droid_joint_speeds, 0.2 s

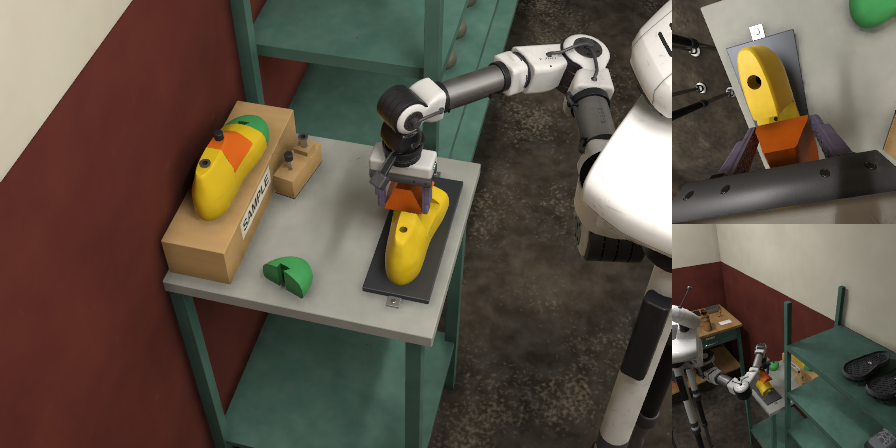R joints 61 93 -79 126 -80 98 -42, 617 16 118, -1 -1 -100, 95 32 -1, 72. Torso joints 605. Base. Camera -35 1023 1402, 42 -52 -74, -81 -58 -5

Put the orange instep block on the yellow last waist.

[0.00, 0.00, -0.01, 0.01, 0.00, -0.01, 0.02, 0.46, 0.000, 0.000, 0.000, 0.00]
